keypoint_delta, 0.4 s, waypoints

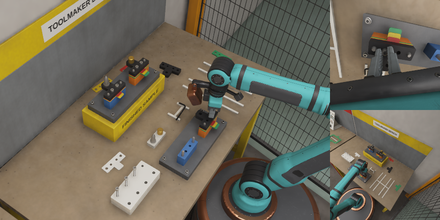R 261 1182 1017, 0 100 0, -15 0 -99, 12. Camera 1292, 5 76 65, 100 -7 0

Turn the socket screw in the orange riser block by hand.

R501500500514500487482499515
